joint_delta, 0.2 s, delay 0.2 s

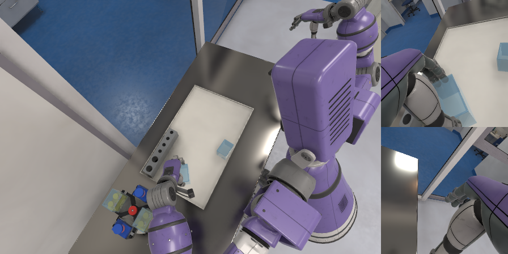R joints 6 65 66 115 71 -106 12, 323 -517 283, 0 0 -100, 96 -27 0, 96, tips 15 -12 123, 21 106 124, 4 106 125, -12 107 122. L joints 115 94 -89 129 106 -58 -9, 361 262 186, -10 -11 -99, -73 68 0, 64, tips 15 -7 125, 24 -85 126, 7 -86 125, -10 -42 56. Torso joints 465. Base. Camera 150 319 1030, 34 -25 -91, -76 -64 -11

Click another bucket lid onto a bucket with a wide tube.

R501502501500501499501500t500500500m500500500r500500500 L579525564426379390793486t502470496i499516499m500516497r500500500 T499
